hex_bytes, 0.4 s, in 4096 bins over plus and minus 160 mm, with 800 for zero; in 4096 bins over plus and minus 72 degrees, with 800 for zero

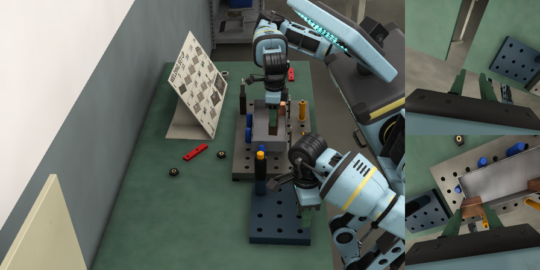R 171 977 1419, 0 100 0, 22 0 98, 50. L 186 929 903, 0 100 0, -6 0 100, 31. Base. Camera 1165, -4 59 81, 100 7 0

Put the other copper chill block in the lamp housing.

70B87EA6D812803776A38800800800800800800B6C800800800
